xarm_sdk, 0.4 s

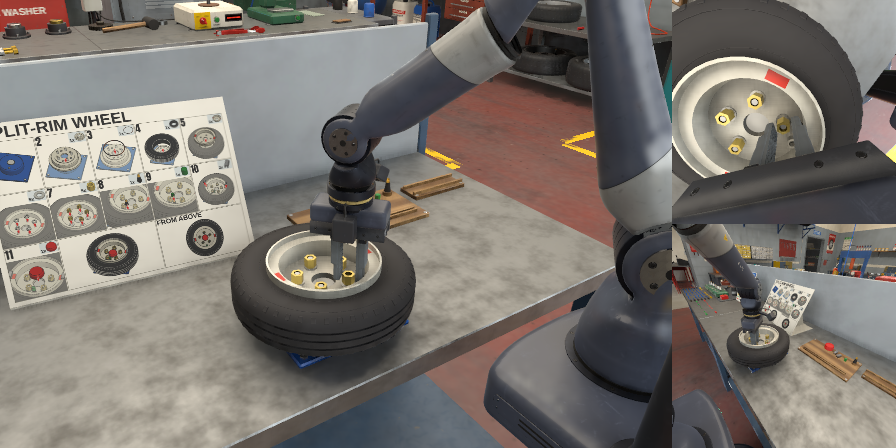R 391 233 89, 0 0 -100, -75 -66 0, 23. Base. Camera -202 661 573, 73 -49 -48, -55 -83 2
arm.set_servo_cartesian([391.3, 233.1, 89.2, 179.7, -0.1, -48.5])
arm.set_gripper_position(181)
base.move(0.0, 0.0, 0.0)

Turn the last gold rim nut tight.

arm.set_servo_cartesian([391.0, 233.4, 88.5, 180.0, 0.3, 6.8])
